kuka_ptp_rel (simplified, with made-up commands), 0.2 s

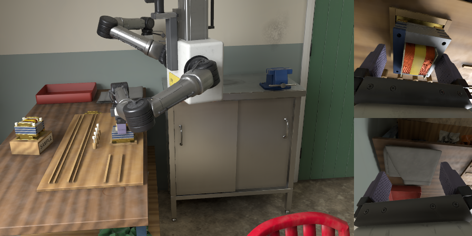R joints 115 29 69 119 67 86 29, 48 -623 283, 0 0 -100, 0 100 0, 94. L joints 76 28 -88 124 77 -93 80, 375 57 75, 0 0 -100, 27 96 0, 94. Torso joints 305. Base. Camera 682 1652 703, -32 -88 -35, -94 35 -2

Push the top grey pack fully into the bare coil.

R: PTP_REL {A1 -0.05, A2 0.03, A3 0.15, A4 0.01, A5 0.12, A6 -0.09, A7 0.01}
L: PTP_REL {A1 -0.62, A2 0.53, A3 -1.42, A4 -0.39, A5 -1.43, A6 1.34, A7 -0.63}
SET_torso({t1 1.1})
